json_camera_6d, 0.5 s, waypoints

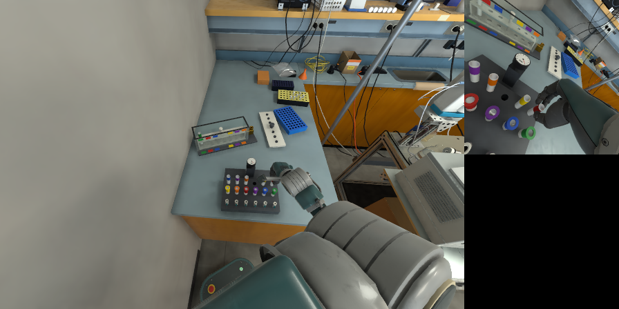R 183 108 730, -1 56 83, 5 -82 56, 12, tips 15 33 125, 24 61 125, 6 60 126, -10 40 66, -21 39 59. Base. Head -29 54. Camera 743, 0 -59 -81
{"arm": {"position": [0.183, 0.108, 0.730], "rotation": [-0.999, -0.048, 0.018, 0.050, -0.824, 0.564], "gripper": 0.012, "thumb": [0.015, 0.033, 0.125], "index": [0.024, 0.061, 0.125], "middle": [0.006, 0.060, 0.126], "ring": [-0.010, 0.040, 0.066], "little": [-0.021, 0.039, 0.059]}, "base": [0.000, 0.000, 0.000], "head": [-0.499, 0.937]}

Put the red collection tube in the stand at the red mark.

{"arm": {"position": [0.182, 0.092, 0.709], "rotation": [-0.999, -0.043, 0.025, 0.049, -0.830, 0.556], "gripper": 0.000, "thumb": [0.016, 0.047, 0.121], "index": [0.023, 0.054, 0.124], "middle": [0.006, 0.051, 0.123], "ring": [-0.010, 0.040, 0.064], "little": [-0.021, 0.039, 0.057]}, "base": [0.000, 0.000, 0.001], "head": [-0.503, 0.935]}
